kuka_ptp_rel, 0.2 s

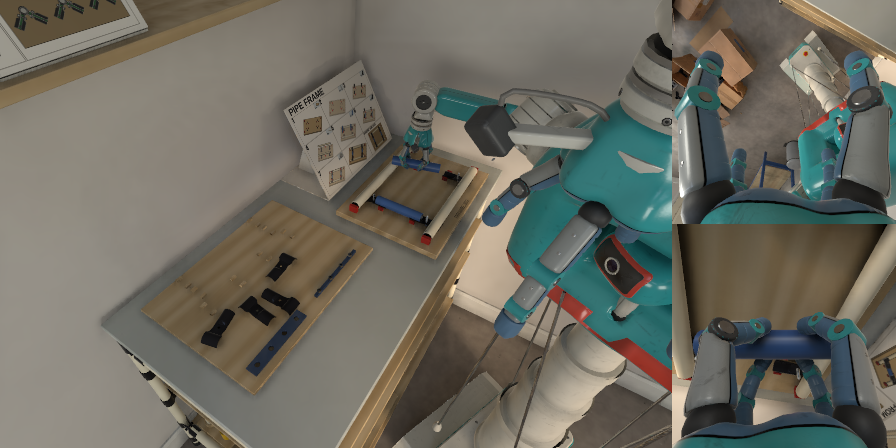R joints -58 26 63 107 63 -95 43, -96 -647 907, 1 0 -100, -12 -99 0, 38, tips 0 -25 123, 25 0 123, 0 26 123, -26 0 123. L joints 132 18 -76 41 -56 115 -31, 417 -17 1391, 0 0 -100, 0 -100 0, 126, tips 0 73 123, 73 0 123, 0 -73 123, -73 0 123. Torso joints 523. Base. Camera 663 35 1616, -41 -59 -70, -82 57 0

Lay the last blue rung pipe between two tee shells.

R: PTP_REL {A1 -0.01, A2 -2.72, A3 5.22, A4 -7.52, A5 -1.29, A6 -0.24, A7 -2.89}
R: GRIP(22.9)
L: PTP_REL {A1 -0.01, A2 0.04, A3 0.01, A4 0.05, A5 0.01, A6 0.00, A7 0.01}
